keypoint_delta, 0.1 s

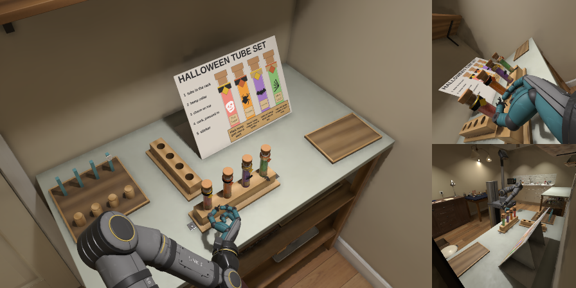R 3 850 537, -56 1 83, 81 20 55, 7, tips 15 24 91, 15 51 92, 5 36 58. Base. Camera 960, 0 74 67, 100 0 0

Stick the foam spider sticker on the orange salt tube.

R537500512504501504496499499t500501499i500497499m500500500 B500500500
